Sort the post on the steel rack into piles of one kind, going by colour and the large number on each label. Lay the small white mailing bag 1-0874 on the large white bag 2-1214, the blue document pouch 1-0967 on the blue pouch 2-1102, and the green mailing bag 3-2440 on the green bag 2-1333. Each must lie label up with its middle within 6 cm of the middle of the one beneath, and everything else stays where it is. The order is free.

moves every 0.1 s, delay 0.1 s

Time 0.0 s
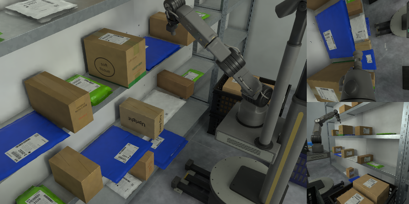C537 R528651595504589545581524446040e585657533

hold
R502500502499499502500
R505500506498498504500
R509501513497497507500
R513504519495495511500
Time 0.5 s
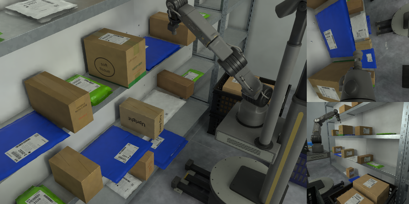C537 R530651598497590542581527448040e588655532

R519505525495493514500e519491493
R523507530495493515500e520490494
R527511533496494515500e524487498
R532515536497494514500e525487500
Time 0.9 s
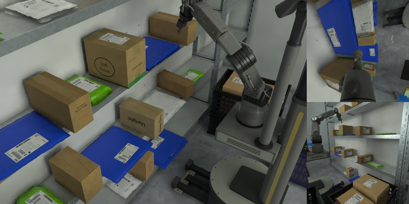C537 R540655611473590534578541453040e598649530

R533520535499495510500e520489502
R533524534501497505500e515492503
R534526531503499502500
R534528529504500500500
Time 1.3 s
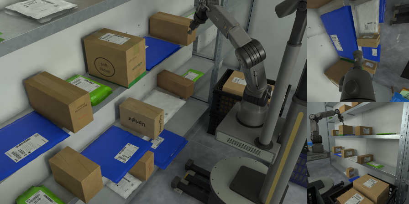C537 R555665626462586533576550457040e605645531

R533531526505500497500
R533533524505499495500
R534534522505499495500
R534536520505500495500
